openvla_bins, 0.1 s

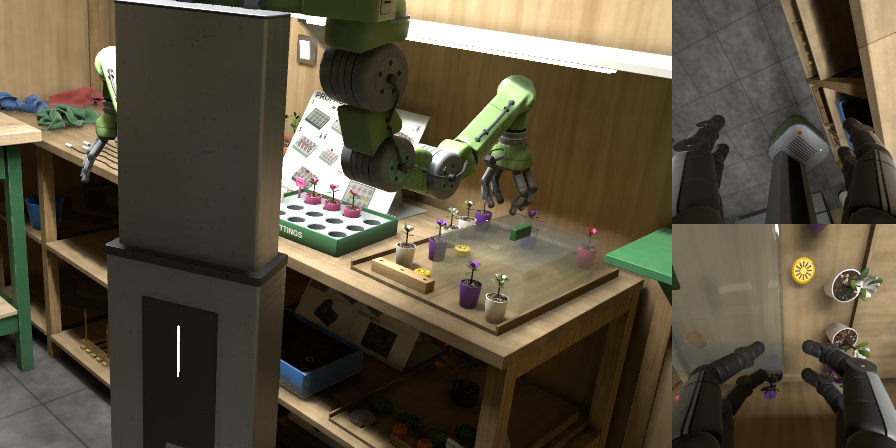R 392 -47 1743, 1 91 41, -69 -29 66, 41, tips 18 -29 147, 18 28 146, -18 28 147, -18 -28 147. L -517 -117 1793, -7 94 33, 93 -5 36, 126, tips 18 74 147, 18 -74 147, -18 -74 147, -18 74 147. Base. Camera 1473, 8 -94 -33

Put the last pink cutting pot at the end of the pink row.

143 131 124 129 129 129 84 128 128 128 128 128 128 128 128 128 128 128 128 128 128 128 128 128 128 255 128 128 128 128 128 128 128 128 128 128 128 128 128 128 128
